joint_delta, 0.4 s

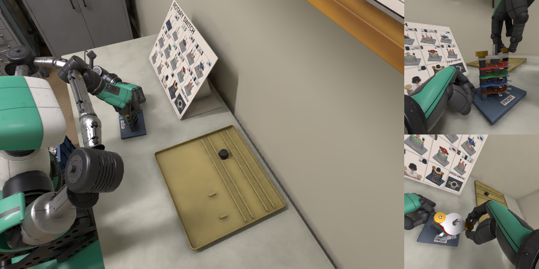R joints 157 12 -90 102 98 -105 112, 467 44 129, 0 0 -100, 90 -44 0, 16, tips 12 29 124, 25 59 126, 6 61 125, -10 43 56, -22 41 51. L joints 105 89 -83 130 144 -20 -24, 516 126 23, 6 -74 -67, -77 38 -50, 0, tips 21 -44 80, 17 -47 124, 6 -43 74, -10 -40 67, -22 -39 60. Torso joints 49. Base. Camera 432 -577 806, 27 51 -82, 89 -45 2

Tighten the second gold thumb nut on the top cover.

R504480493476514475546485t507516495i498491497m500491496r500500500l500500501 L495498494496496499497500t500500501i502511495m500500500r500500500l500500500 B500500500
